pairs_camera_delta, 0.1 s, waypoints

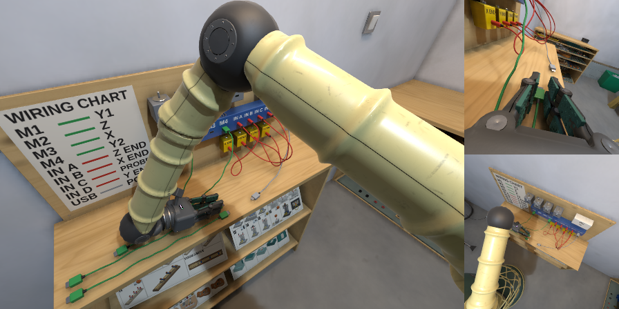R -58 161 674, 80 -10 59, 55 54 -64, 19. Camera 1387, 1 -77 -64

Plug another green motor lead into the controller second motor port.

position x=+7 y=-43 z=-33 rotation rx=-1.5 ry=-5.7 rz=-2.8 grip=-19
